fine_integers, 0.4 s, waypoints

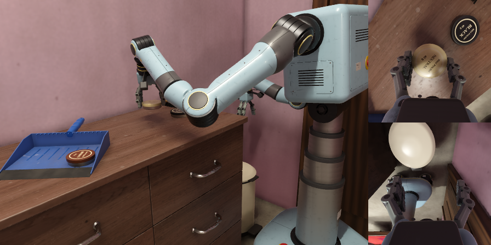R 501 -241 655, -9 0 -100, 0 -100 0, 104. L 504 419 872, 21 -26 -94, -77 -63 0, 72. Camera -375 1134 1150, 67 -68 -30, -72 -70 -4
50055,-24097,65461,31385,-6,-1345,10400,50421,41942,87236,26736,-12638,4651,7238

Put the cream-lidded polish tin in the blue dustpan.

50049,-24100,65483,31385,-4,-1344,10400,48291,55619,89198,28088,-10112,4894,6113
